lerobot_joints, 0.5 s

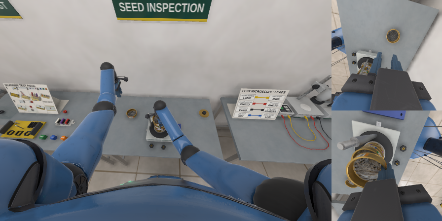R joints -33 27 76 0 -103 101, 510 66 1002, -1 0 -100, -93 -38 0, 4. L joints 17 56 44 0 -100 75, 693 404 1123, 0 0 -100, 100 4 0, 30. Torso joints 834. Base. Camera 104 5 1750, 58 4 -81, 6 -100 0
{"right_j1.pos": -33.1, "right_j2.pos": 26.6, "right_j3.pos": 76.3, "right_j4.pos": 0.3, "right_j5.pos": -103.1, "right_j6.pos": 101.1, "right_grip.pos": 5, "left_j1.pos": 17.0, "left_j2.pos": 56.1, "left_j3.pos": 44.2, "left_j4.pos": -0.1, "left_j5.pos": -100.4, "left_j6.pos": 75.2, "left_grip.pos": 32, "t1.pos": 834.1, "forward.pos": 0.0, "left.pos": 0.0, "turn_left.pos": 0.0}

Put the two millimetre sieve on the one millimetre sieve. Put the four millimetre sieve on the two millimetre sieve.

{"right_j1.pos": -32.4, "right_j2.pos": 28.4, "right_j3.pos": 73.3, "right_j4.pos": 0.0, "right_j5.pos": -101.6, "right_j6.pos": 100.3, "right_grip.pos": 0, "left_j1.pos": 17.0, "left_j2.pos": 56.1, "left_j3.pos": 44.2, "left_j4.pos": -0.1, "left_j5.pos": -100.4, "left_j6.pos": 75.2, "left_grip.pos": 32, "t1.pos": 834.1, "forward.pos": -0.1, "left.pos": 0.0, "turn_left.pos": 0.0}
